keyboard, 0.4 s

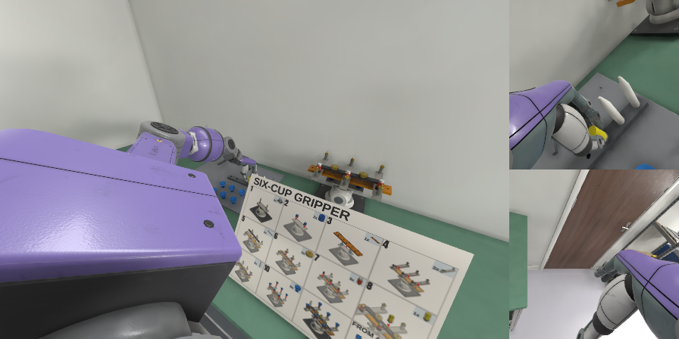R 461 41 -347, 0 100 0, 96 0 29, 96, tips 15 -12 123, 21 106 124, 4 106 125, -13 107 122. L -25 462 671, 2 100 2, -76 3 -65, 9, tips 15 -34 124, 24 -57 125, 6 -59 125, -10 -40 62. Base. Head 63 32. Camera 516, 0 52 85, 100 0 0

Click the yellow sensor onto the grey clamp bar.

L> d1 r28 x9 ring 0 -1 -3
